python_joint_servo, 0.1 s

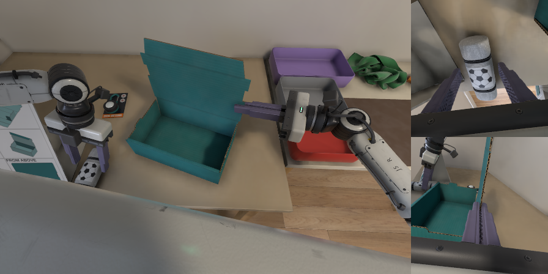R joints 29 34 -39 91 -63 50 -77, 491 -7 154, 16 97 -17, 99 -15 2, 2. L joints 79 74 -102 119 80 -92 49, 285 386 49, -28 20 -94, 0 -98 -21, 73. Torso joints 370. Base. Head 12 58. Camera 137 14 544, 52 11 -85, 21 -98 0
right.servo_j([0.500, 0.601, -0.683, 1.591, -1.093, 0.880, -1.353])
right.gripper.move(0.002)
left.servo_j([1.371, 1.284, -1.774, 2.083, 1.390, -1.602, 0.863])
left.gripper.move(0.073)
torso.move(0.370)
base.move(0.000, 0.000, 0.000)
head.move(0.208, 1.012)

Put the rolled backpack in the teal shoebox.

right.servo_j([0.500, 0.600, -0.682, 1.588, -1.092, 0.884, -1.355])
right.gripper.move(0.000)
left.servo_j([1.337, 1.289, -1.789, 2.071, 1.362, -1.564, 0.855])
